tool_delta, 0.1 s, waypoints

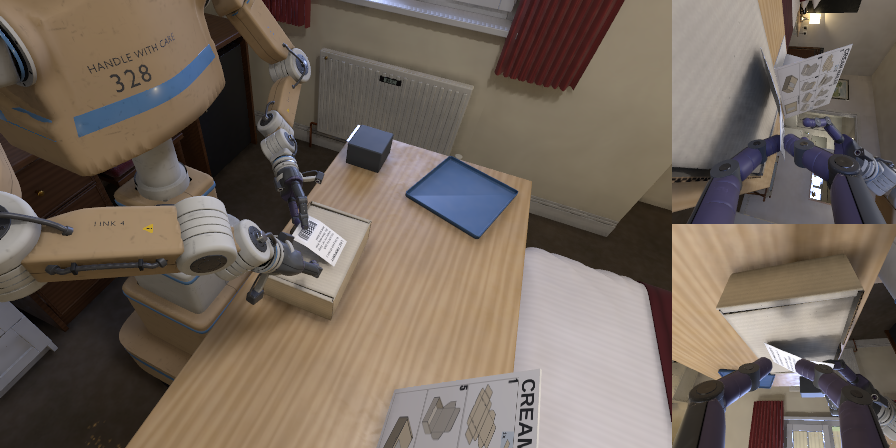R -22 591 448, 36 77 53, -83 -1 56, 22, tips 0 -20 146, 0 19 147. L -28 615 559, 32 21 -92, 18 -97 -16, 0, tips 0 6 146, 0 -6 146. Base. Camera 736, 5 73 68, 100 -7 0

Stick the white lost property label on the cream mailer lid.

R486503524494500491501t500500500i500500500 L500493501505499495500t500493496i500512495 B500500500
